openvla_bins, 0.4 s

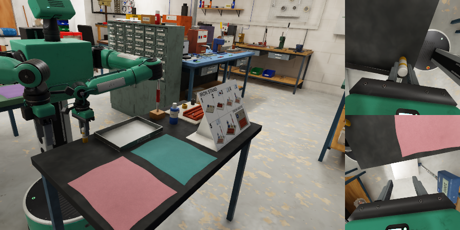R -408 72 711, -7 92 40, 75 31 -58, 56. L -423 83 1072, -6 92 40, -81 -28 52, 23. Base. Camera 1404, 6 -91 -40

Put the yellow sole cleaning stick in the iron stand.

128 128 128 128 128 128 129 131 111 122 128 128 128 40 128 128 128
